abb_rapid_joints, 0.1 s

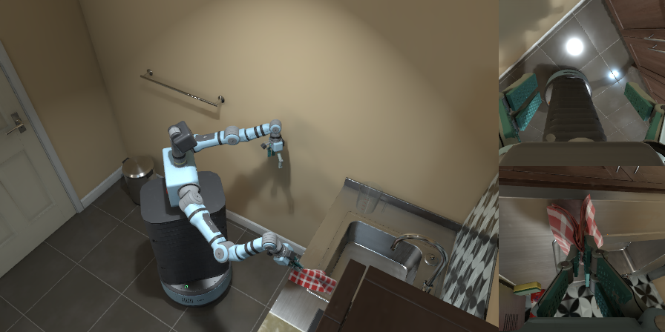R joints 48 64 75 51 -94 22, 460 -600 985, 55 -19 -82, 57 79 20, 5. L joints 99 -13 14 11 -109 25, 546 53 1010, 1 -15 -99, 14 -98 15, 113. Torso joints 232. Camera 41 -1401 2523, 17 68 -71, 97 -23 0
T_ROB_R: MoveAbsJ [47.9,64.0,75.1,50.9,-94.4,21.6], vmax, fine, tool0;
T_ROB_R: g_MoveTo 5.0;
T_ROB_L: MoveAbsJ [98.9,-13.4,13.9,10.8,-109.4,25.2], vmax, fine, tool0;
T_ROB_L: g_MoveTo 113.5;
Set_torso [231.6];

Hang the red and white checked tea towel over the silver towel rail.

T_ROB_R: MoveAbsJ [55.2,63.6,78.1,55.2,-102.0,31.0], vmax, fine, tool0;
T_ROB_R: g_MoveTo 4.4;
T_ROB_L: MoveAbsJ [98.1,-12.6,13.6,17.0,-107.5,32.0], vmax, fine, tool0;
T_ROB_L: g_MoveTo 113.6;
Set_torso [228.2];
